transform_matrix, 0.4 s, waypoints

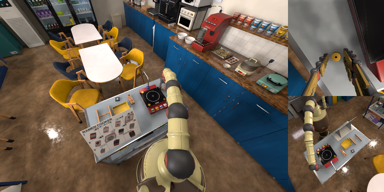R 786 -341 24, -1 0 -100, 25 97 0, 44. Base. Head -19 53. Camera 53 162 1014, 56 -19 -80, -33 -95 0
matrix: -0.969 0.248 -0.006 0.786 0.248 0.969 0.000 -0.341 0.005 -0.002 -1.000 0.024; gripper: 0.044
base: 0.000 0.000 0.000
head: -0.332 0.923

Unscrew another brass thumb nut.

matrix: -0.794 0.608 -0.001 0.782 0.608 0.794 -0.002 -0.341 0.000 -0.002 -1.000 0.074
